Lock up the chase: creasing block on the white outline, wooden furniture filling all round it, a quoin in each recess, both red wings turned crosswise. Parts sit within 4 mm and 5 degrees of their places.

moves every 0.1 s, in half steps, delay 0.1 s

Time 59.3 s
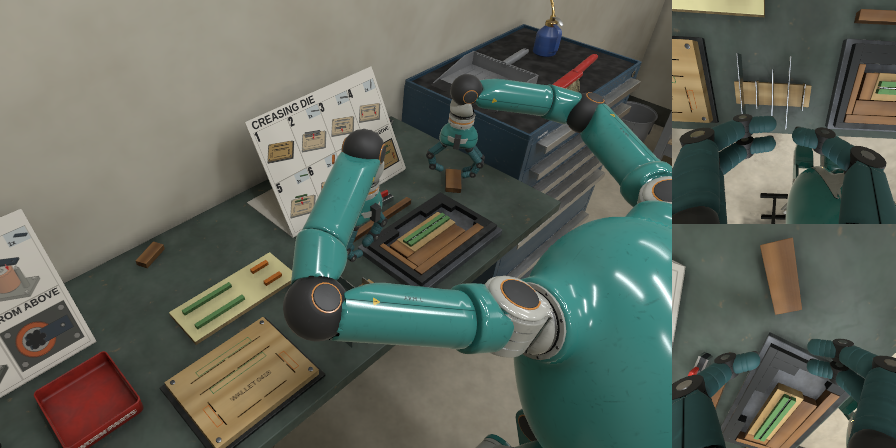C541 R577710547500600499598500478046t500467630i512531631m488531631e650666542 L512688448500600500573500568015t500517630i512485631m488484631e494649379

R522546567502482500500
R514554534
R508546513
R504528502
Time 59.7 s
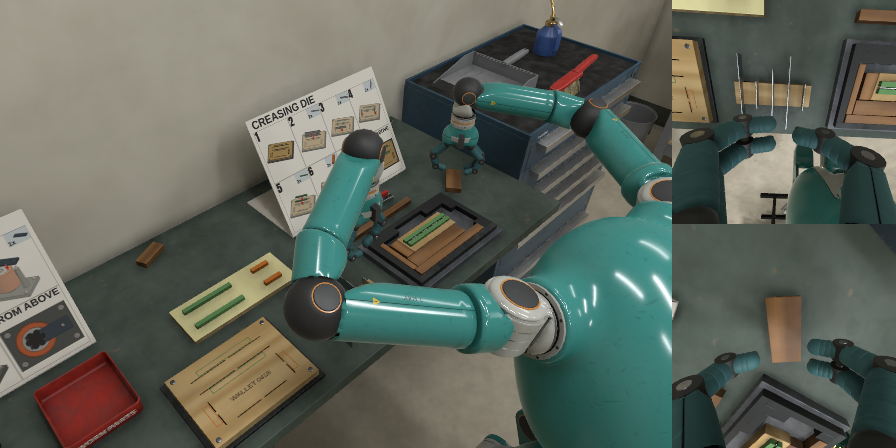C541 R580720557500600500599500486046t500467630i512531631m488531631e653671543 L512688448500600500573500568015t500517630i512485631m488484631e494649379

R502514500
R500504500
hold
hold
hold
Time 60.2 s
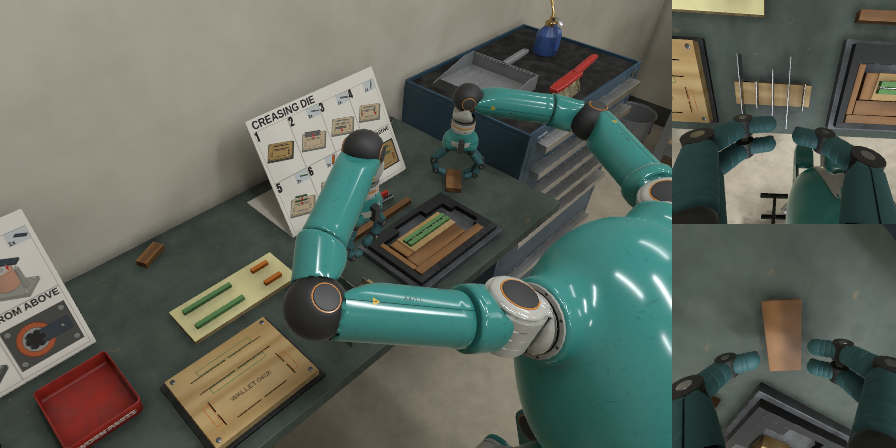C541 R580721557500600500599500486046t500467630i512531631m488531631e654671543 L512688448500600500573500568015t500517630i512485631m488484631e494649379

R500516498t500499501i500502501m500502501e502500500
R500530496500498500500
R500526496t500499500
R500516498i500501500m500501500
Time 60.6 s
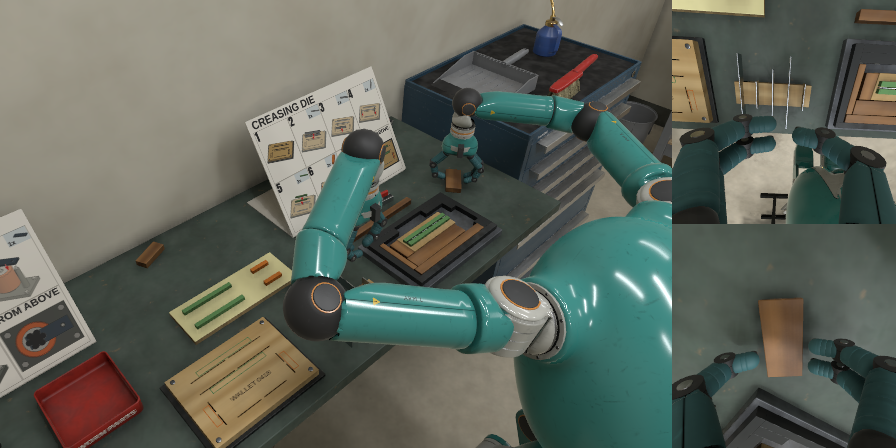C541 R581726556500600500599500486049t500466631i512532632m488532632e654673543 L512688448500600500573500568015t500517630i512485631m488484631e494649379

R500508500
hold
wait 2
Rt500505499i500495499m500495499
hold
